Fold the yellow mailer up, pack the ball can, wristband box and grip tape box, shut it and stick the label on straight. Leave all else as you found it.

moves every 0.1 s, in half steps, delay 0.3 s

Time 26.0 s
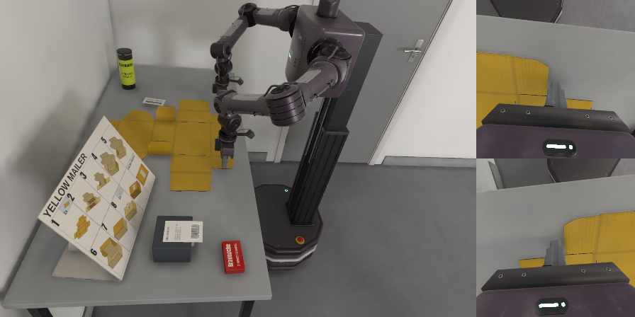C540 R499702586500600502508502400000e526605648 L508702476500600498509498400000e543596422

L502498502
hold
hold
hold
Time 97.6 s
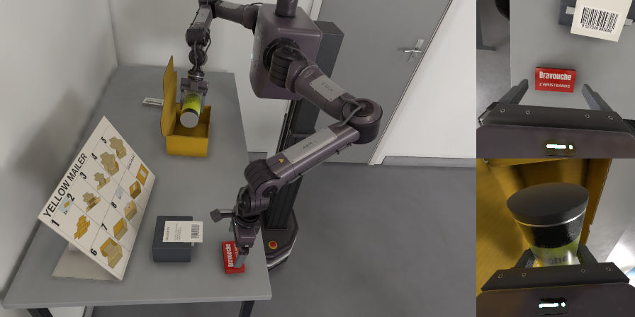C540 R469674528493591460600508501071e478595629 L518696378488599499486500599110e587594408

R493534523499498510500
R488556520498500516500
R483570510499500522500e508534501
R482570504501500520500
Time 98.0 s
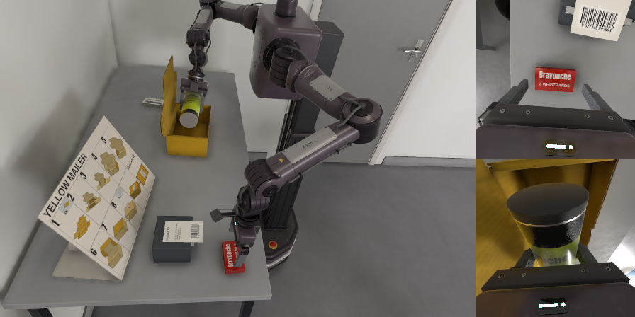C540 R468677529490591459599511502071e479596630 L518696378488599499486500599110e587594408

R482562500498500518500
R482558500498500518500
R482550502500500516500
R490538503499500510500
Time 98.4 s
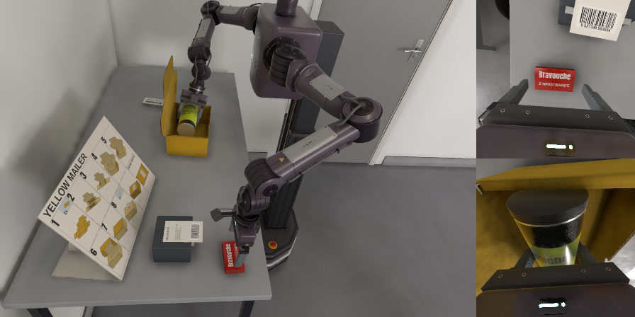C540 R464692531478588459597525502071e481603631 L518695379488599498486500599110e587593408

R498524502499500504511
R502512502
hold
hold
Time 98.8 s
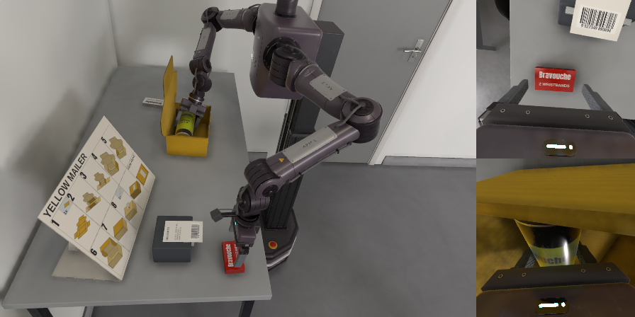C540 R461702531469586459594534502071e483610631 L518695379488599498486500599110e587593408

hold
hold
hold
hold
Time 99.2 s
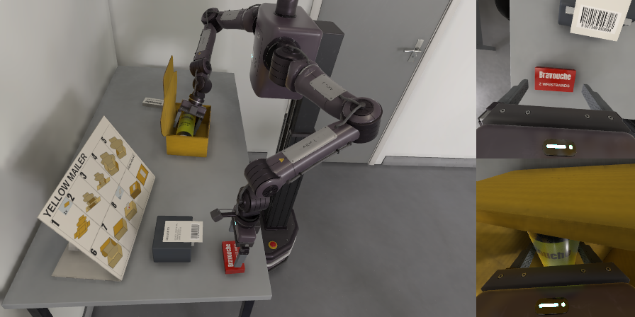C540 R461703531469586458594534502082e483611631 L518695379488599499486500599110e587593408

R502480502e494486499
R502460502500500502500
R500444502500500512500
R504432503499500520500
R519412510500500514500
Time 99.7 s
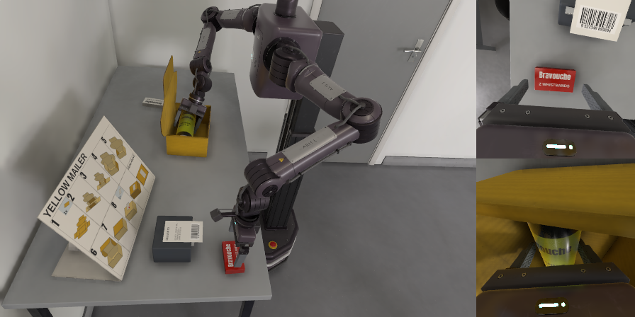C540 R461700531469585458594535501082e482610631 L518695379488599498486500599110e587594408

R532400514500500502528e506452517
R537418517500504482500
R537444521501508462500
R534462532507516447500
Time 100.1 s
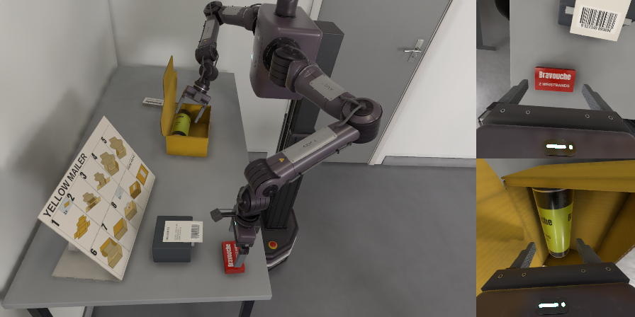C540 R463683532461582458590544501082e485605635 L518695379488599498486500599110e587594408

R532468544514522440500
R528464559520528441500
R523454570525534444500e495454491
R514442577532538451500e492434489
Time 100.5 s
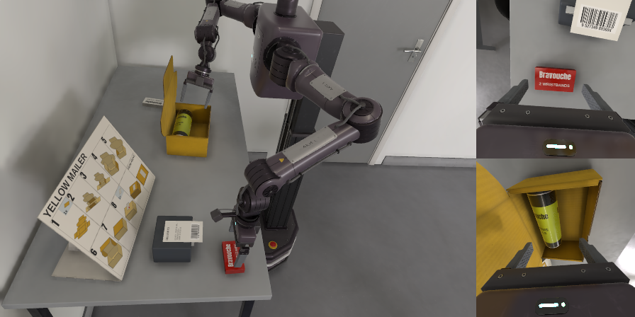C540 R471671538484592463599515494101e485595637 L518696379488599499486500599110e587593408

R505432582535540457500e498416484 L502498502
R487422582532538469500e510404485
R467420583530530480500e520396481
R444430580522514495500e525400478
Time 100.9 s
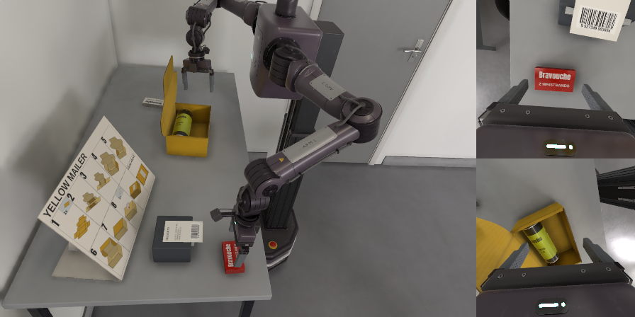C540 R474660553514598483593481467110e484584636 L518695379488599498486500599110e587594408

R423446577513496508500e529406474
R407472573506476517500e525424473
R398496568503462522500e512460480
R396522564501454524500e495498493
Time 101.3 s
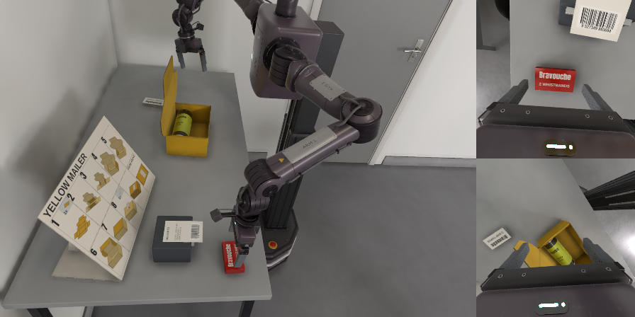C540 R464645570521598498584481449110e489563633 L518695379488599499486500599110e587594408

R399544560501452522500e484520500
R416568549498462514500e474540503
R433590539495474509500e465568509
R449604529496490503500e460578503
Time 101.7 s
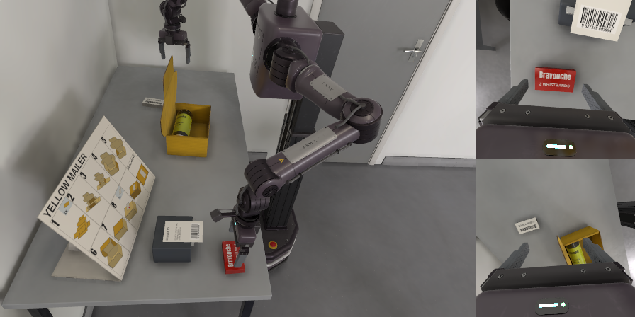C540 R442646584505600503597496476110e492554630 L518696378488599499486500599110e587594408

R458610522498502498500e454580488
R459612513504506497500e450578470
R456612506508504499500e445578453
R453610498514500500500e445574437
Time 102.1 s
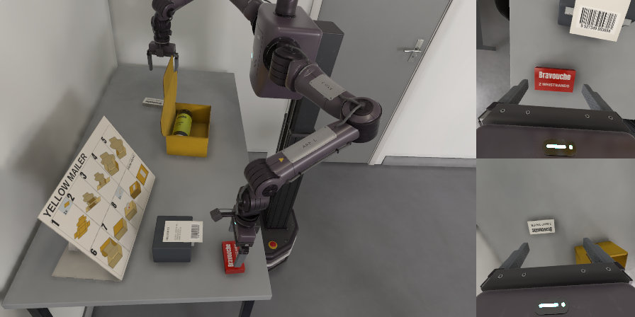C540 R428666592501600501600499491110e485567631 L518695379488599498486500599110e587593408

R455600492517494504500e450574426
R473562492511494505500
R492522497
hold
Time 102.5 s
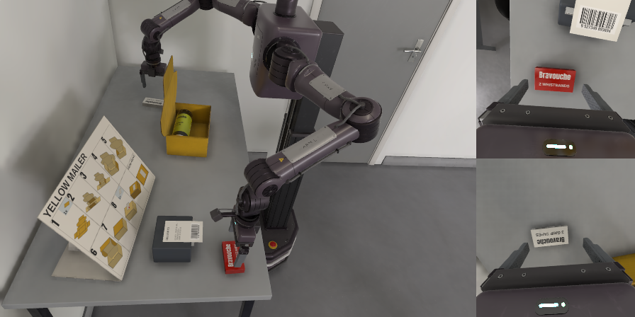C540 R418690592503600509599498490110e474583621 L518696379488599498486500599110e587594408

R504500503
L502502502
L502524500
L506544499
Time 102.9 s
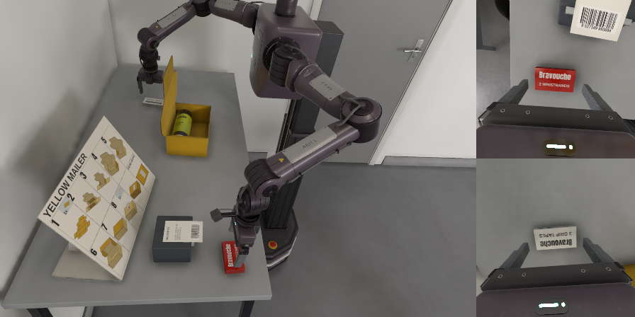C540 R415695591501599512600500492110e470589616 L518695379488599498486500599110e587593408

L506540499498498500500
L504528501
L503524504e487508494
L502522502e487510494
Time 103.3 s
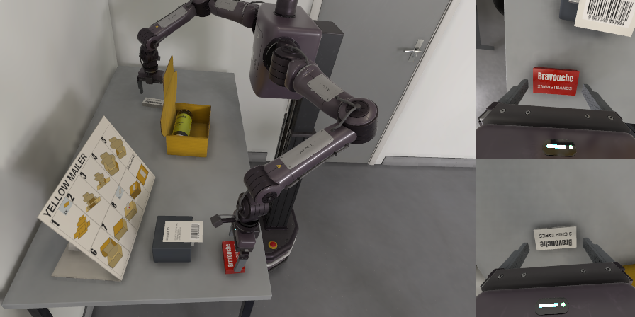C540 R415695591501599512600500492110e470589616 L519702378488599498486500599110e585594407

L502512502
hold
hold
L502498502500500500495
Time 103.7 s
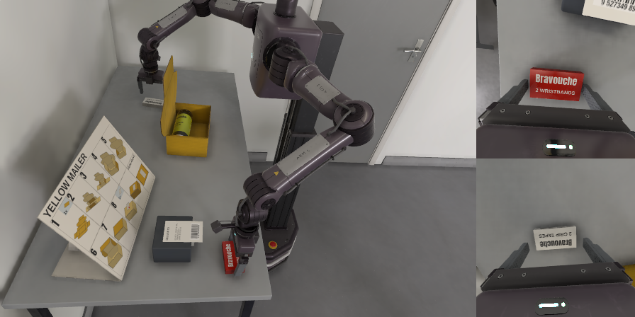C540 R415695591501599512600500492110e470589616 L519708378488599498485501599110e583595406

hold
hold
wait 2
L500496502500500500495
hold
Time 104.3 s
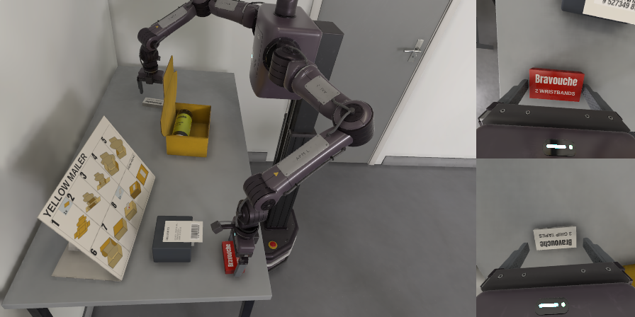C540 R415695591501599511600500492110e470589616 L519708378488599498485500599110e583595406

L502498502500500500495
hold
hold
hold
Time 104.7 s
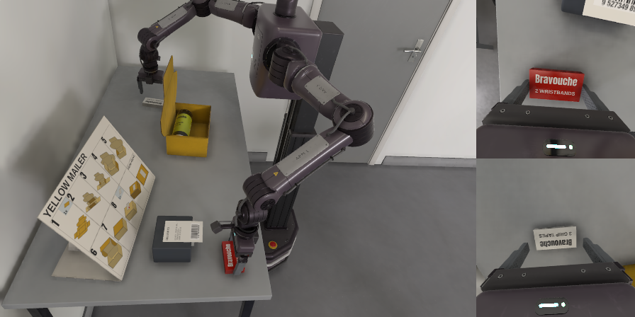C540 R415695591501599512600500492110e470589616 L519708378488599498485500599100e583595406

L500498502500500500495
hold
hold
L499468508502500500500
L493442523506496497500
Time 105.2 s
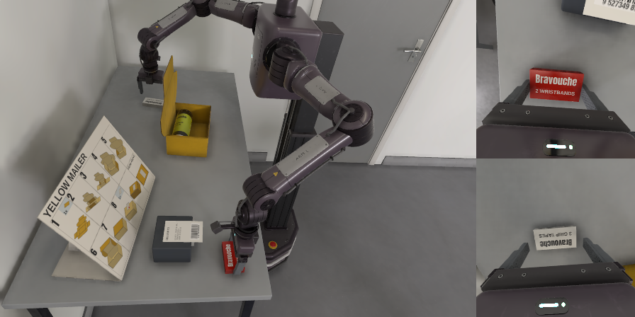C540 R415695591501599512600500492110e470589616 L519708378488599498485500599098e583595406

L480452563515488490500e487502494
L467474601524480483500e457512479
L461484618525480478500
L466488622525482475500
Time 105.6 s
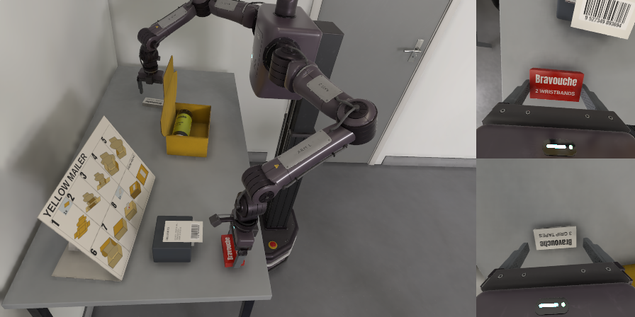C540 R415695591501599512600500492110e470589616 L518700382490599501482497598098e585594407

L474490624525488473500
L478490626523492473500
L487488627518494469500
L492484626516496466500
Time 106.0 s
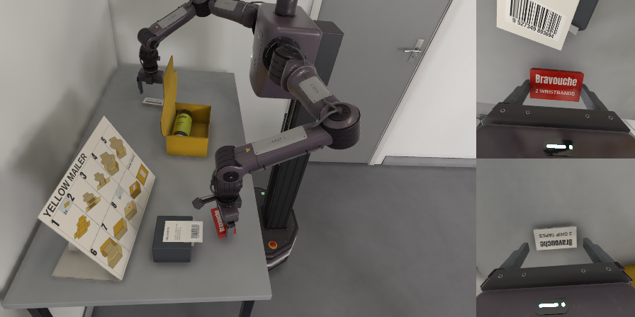C540 R415696591501599512600500492110e470589616 L509697407506598519467484593098e573595402

L496478624511498462500
L498470621507500459500
L497462617498500458500
L497456613491500459500e356492539
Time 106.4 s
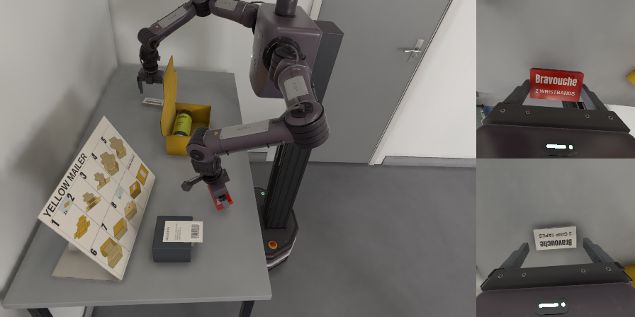C540 R415695591501599512600500492110e470589616 L506695435528590532458481589098e552594397

L495450612485502466500e358474555
L490448606480504472500e365466574
L490450606477506479500e372460588
L490452606476508487500e386458602
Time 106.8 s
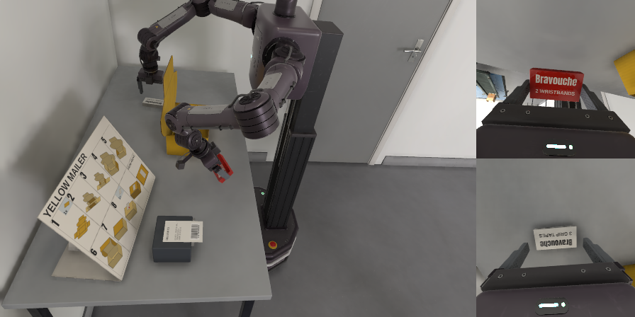C540 R415696591501599512600500492110e470589616 L505686460555578529455498589098e522593402

L490456606477510497500e406460601
L490460608481512507500e423460607
L488470610487514520500e440466607
L482480609490518532500
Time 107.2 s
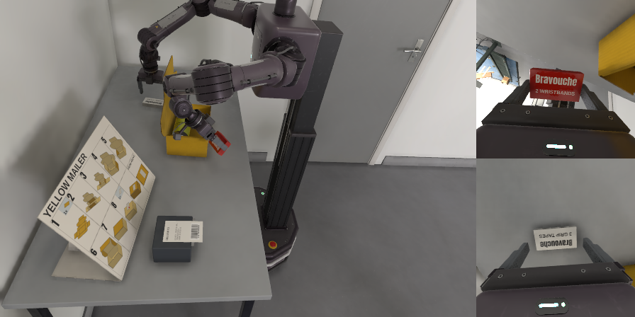C540 R415695591501599511600500492110e471589616 L502675484566574512461520590098e495584420

L471494603498524545500
L458508592505530556500
L445518576512532559500
L437524559514534561500
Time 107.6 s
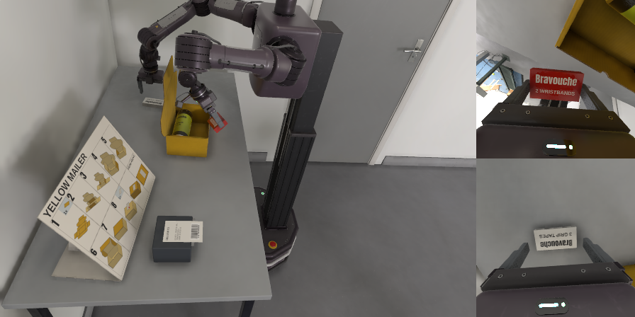C540 R415695592501599511600500492110e470589616 L498670508552585495469524592098e480577443

L430522548514536561500e500474548
L431516539514532557500e501486538
L456506522509520535500e498504514
L484500504
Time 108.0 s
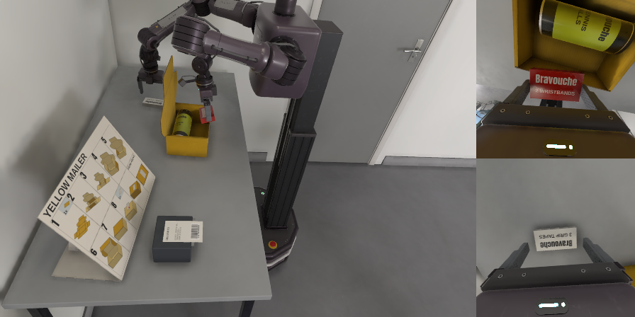C540 R415696592501599511600500492110e470589616 L485674524509599495487506599098e476572461

hold
L499500494500500502500
hold
hold
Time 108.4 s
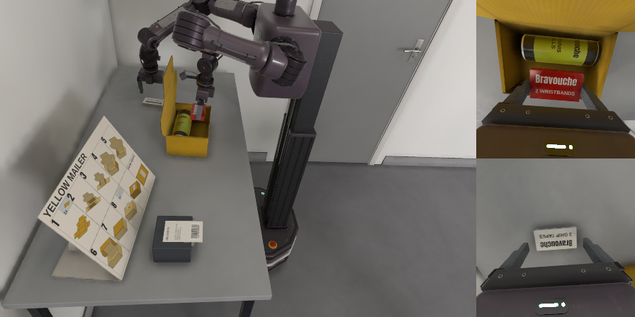C540 R415696592501599511600500492110e470589616 L477676529488599500499500600098e476570466

hold
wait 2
L501500494
hold
hold
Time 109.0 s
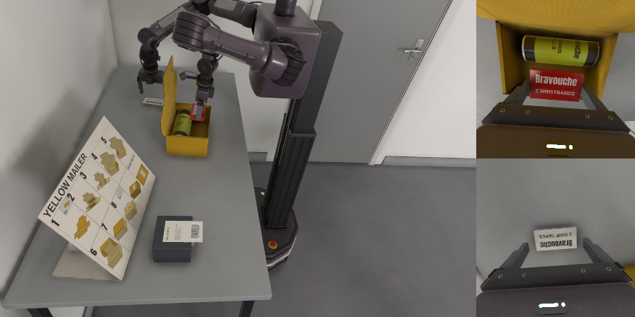C540 R415696592501599511600500492110e471589616 L477676528487599500499500600098e476570466

L504498497
hold
L502510498
L502546498
L504580497
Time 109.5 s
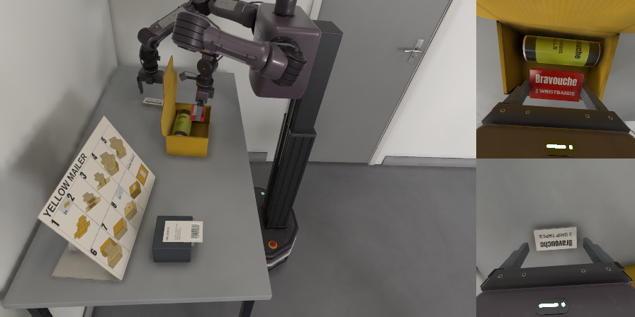C540 R415696592501599511600500492110e470589616 L477676528487599500499500600098e476571465

L506590497
L504584497500500500500
L504574497
L504558497
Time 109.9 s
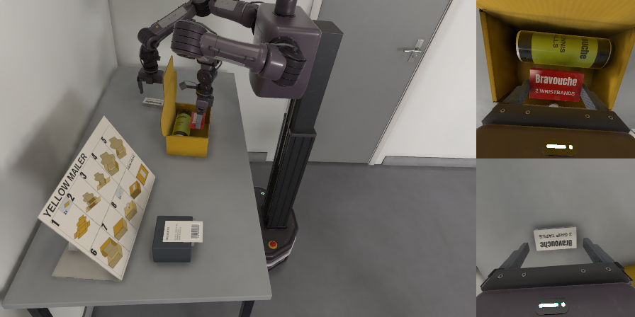C540 R415696592501599511600500492110e471589616 L477689528487599499499500600098e475577467

L504536497
L502520498e499512506
L502516500e501508506
L502514500502500500512e498508502
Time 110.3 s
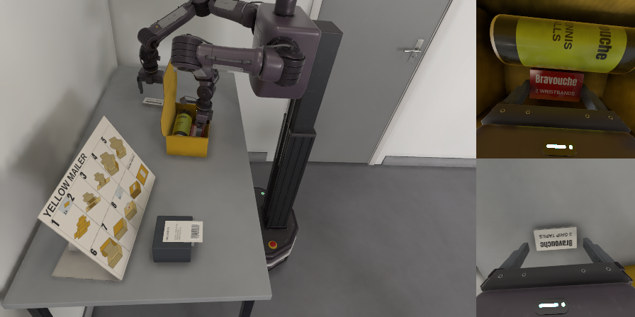C540 R415696592501599511600500492110e471589616 L477704528488599499499501600098e473589471

hold
hold
L499506496498500502500
hold
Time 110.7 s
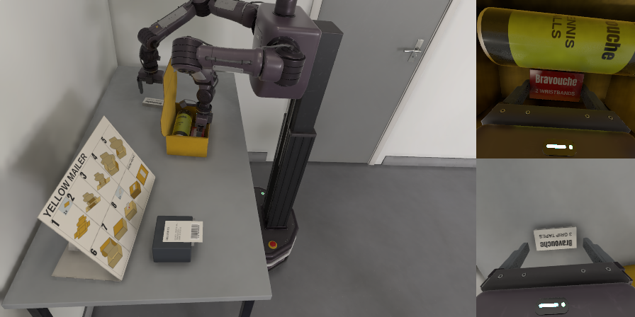C540 R415696592501599511600500492110e470589616 L477706528489599501499499600098e473590471

hold
hold
hold
L499478496
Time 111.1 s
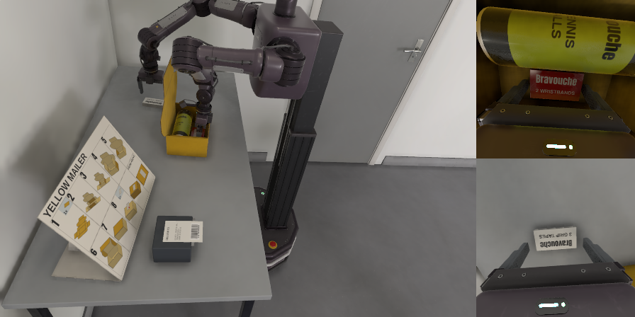C540 R415696592501599511600500492110e470589616 L477706528489599500499500600110e473590471

L502446498
L506412499
L508392499
L509390495498496498500e513428480
L513404492493488495500
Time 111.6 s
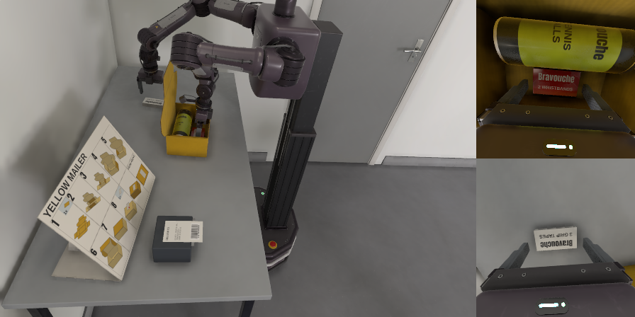C540 R415696592501599511600500492110e471589616 L477699528488599500499500600110e473587470

L518440482484470488500
L524476471477452481500e504480528
L528490464475440477500e504482528
L525488458477438479500e506480511
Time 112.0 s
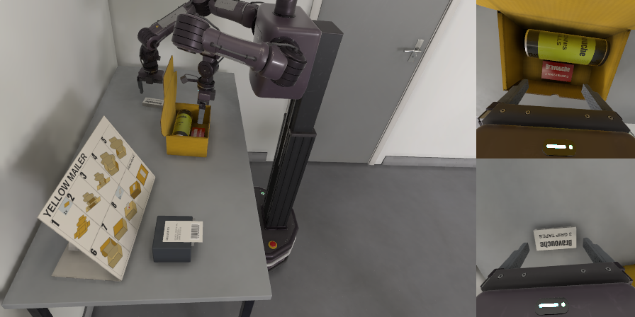C540 R415695592501599511600500492110e471589616 L479677526491599496492504600110e476572466

L521488447483436480500e505490473
L516486435489436479500
L509488418497436476500
L502488407503436477500
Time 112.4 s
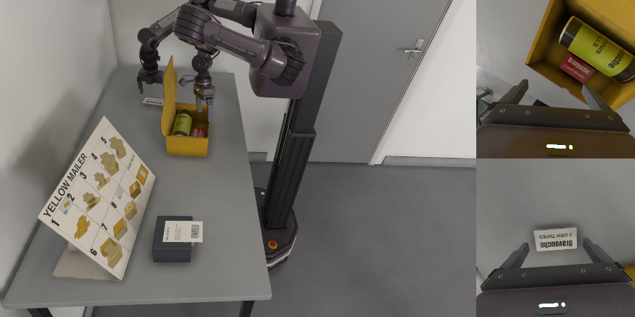C540 R415696592501599511600500492110e470589616 L484674518513597479452524584110e477568470

L497496398508440483500
L492508394507444493500e559518369
L485534399504448512500e566526388
L478560408498456529500e567538400
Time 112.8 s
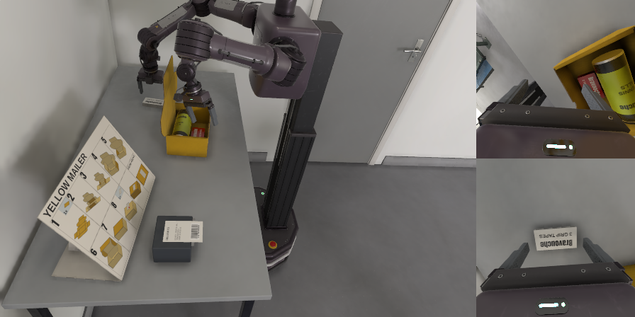C540 R415696591501599511600500492110e470589616 L485671500537593491422536552110e480570448

L476574423494462543500e562540423
L473572437491464554500e564546433
L475554447490462558500e569556438
L480536454489464556500e564558449
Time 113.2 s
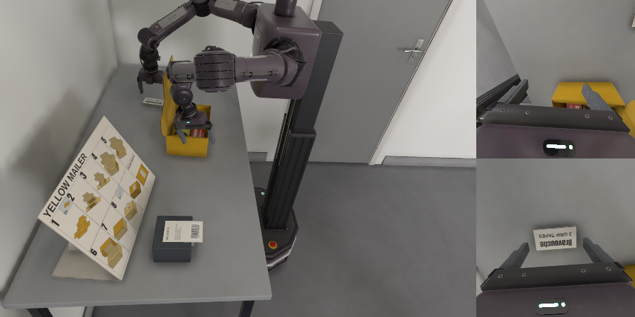C540 R415695591501599511600500492110e471589616 L481681478525597506405524520110e495577421

L488516473493478535500e539534475
Le507510495
hold
R500500502
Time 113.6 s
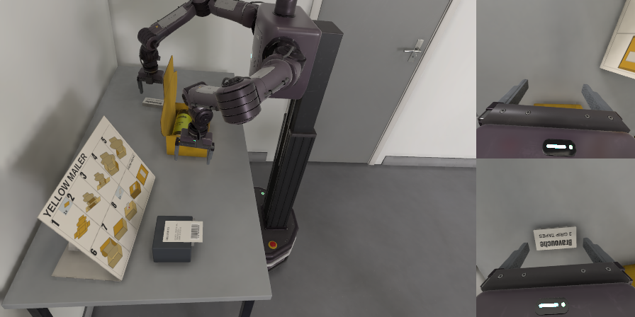C540 R415695591501599511600500492110e471589616 L477692467486599500401486492110e511588407

hold
hold
L502498502
L503498504
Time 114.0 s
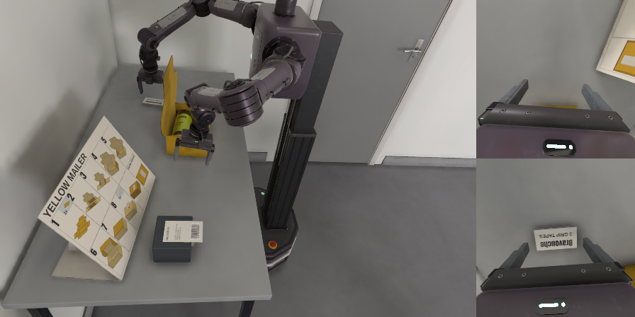C540 R415696591501599511600500491110e470589616 L476692467483599499402483492110e512589406

hold
hold
hold
R504524501
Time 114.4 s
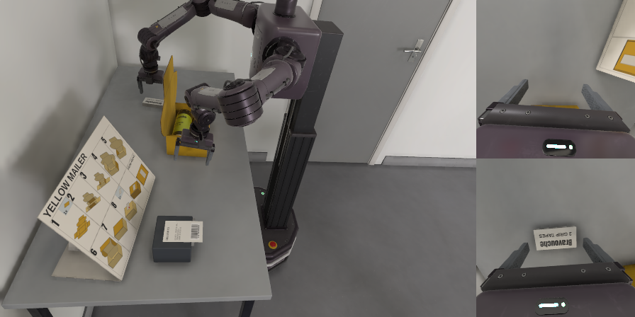C540 R415695591501599511600500492110e470589616 L476692467483599499402483492110e512589407

R504548501502500500500
R502546502
R500532500
R502526500
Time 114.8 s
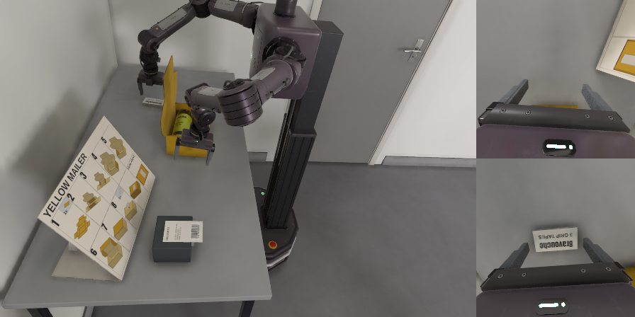C540 R415699592501599512600500491110e470590616 L476692467483599499402483492110e512589407

R504522501
R504512501
hold
L502498500
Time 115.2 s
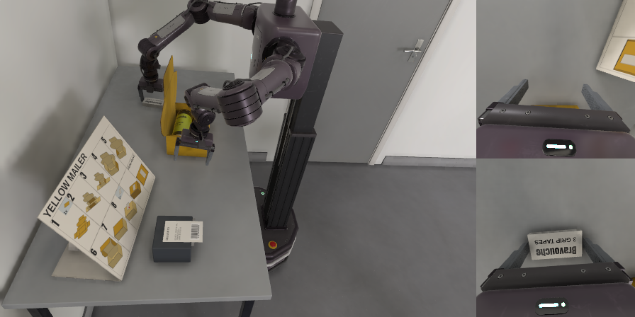C540 R415707592501599512600500492110e469596612 L476692467483599499402483492110e512589407

R502498500500500502495
hold
hold
hold
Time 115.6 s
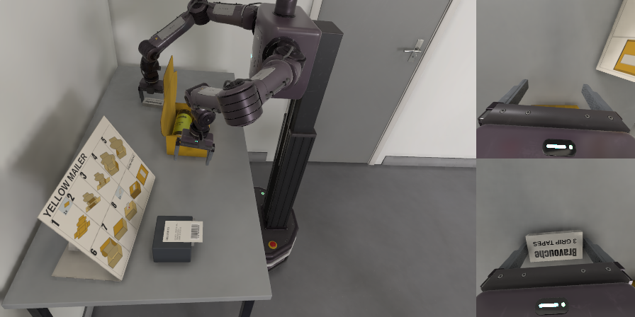C540 R415708592501599512600500492110e469597612 L476692467483599499402483492110e512589407

R502498502500500500495
hold
hold
hold
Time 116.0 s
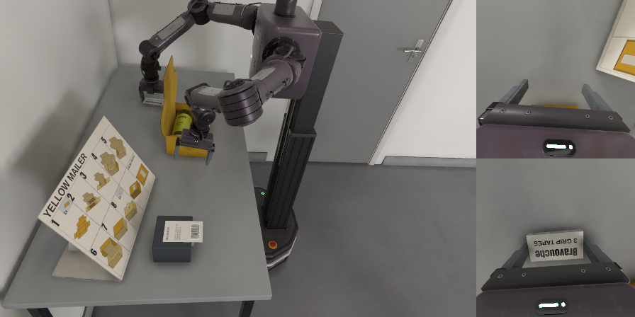C540 R415708591500599512600501492104e469597612 L476692467483599499402483492110e512589407

R502498500500500500495
R502492498
R501466492498500500500
R501438480
R498432442496498499500
R495438404492496499500e483474460
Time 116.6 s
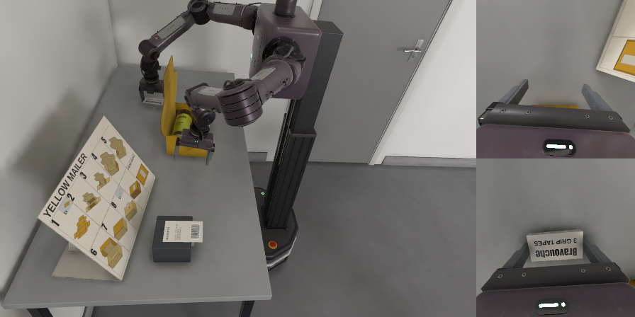C540 R415707591501599512600500492103e469596612 L476692467483599499402483492110e512589407

R497440387492496499500e481476448
R499438385492498501500e483478450
R501438389490498501500e487478449
R500438393490498501500
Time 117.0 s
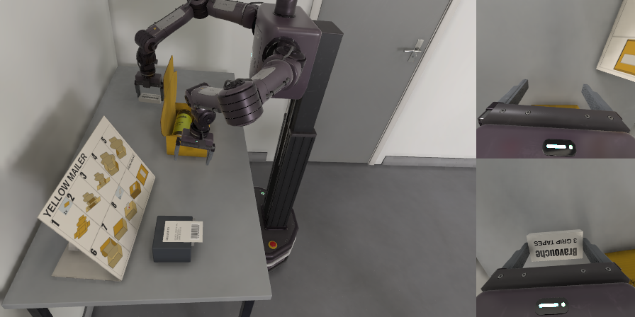C540 R414693576500600508600500493103e468590610 L476692467483599499402483492110e512589407

R500434393490498501500
R500430393490498501500
R500432395490500501500e495474432
R500432395488500504500e501460433
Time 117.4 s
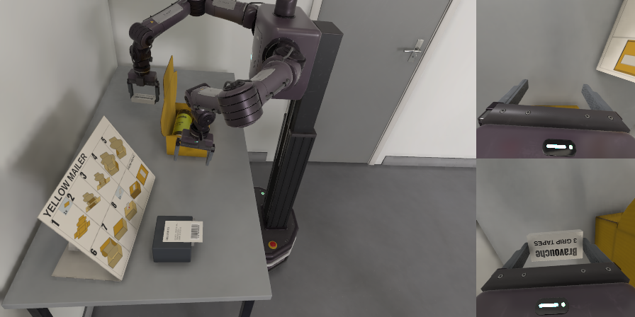C540 R414679551499600501600501495103e466584600 L476692467483599499402483492110e512589407

R502430395488500504500
R506430396486500504500
R515430397486498504500
R521430398486496504500
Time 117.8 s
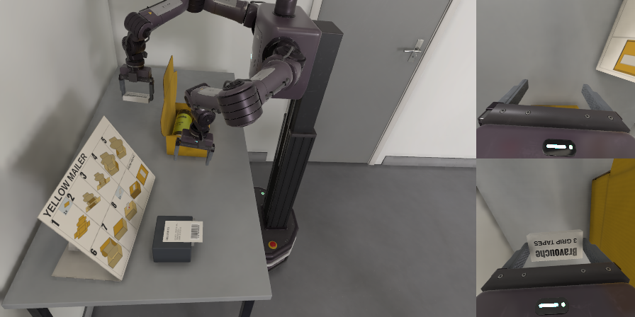C540 R413664527498600493600502495103e465577586 L476692467483599499402483492110e512589407

R535434401488492504500
R550440407491488505500
R572450418493480505500e518464467
R590460434497472506500e519456479
